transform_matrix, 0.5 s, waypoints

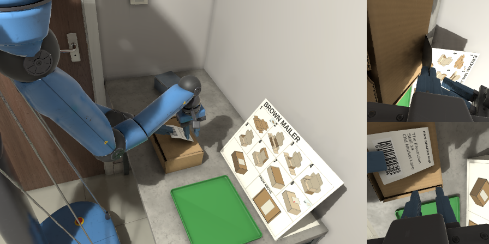R 544 -88 960, 14 -2 -99, 99 -8 15, 28. L 487 -13 928, 91 -22 -35, 35 -4 93, 0. Base. Camera 96 -755 1726, 39 64 -66, 89 -45 9
right matrix: 0.086 0.986 0.144 0.544 0.996 -0.084 -0.017 -0.088 -0.005 0.145 -0.989 0.960; gripper: 0.028
left matrix: 0.215 0.355 0.910 0.487 0.976 -0.037 -0.216 -0.013 -0.043 0.934 -0.354 0.928; gripper: 0.000
base: 0.000 0.000 0.000

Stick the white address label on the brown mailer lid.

right matrix: 0.086 0.986 0.143 0.541 0.996 -0.085 -0.013 -0.022 -0.001 0.144 -0.990 0.901
left matrix: 0.217 0.356 0.909 0.474 0.975 -0.036 -0.218 -0.012 -0.045 0.934 -0.355 0.891
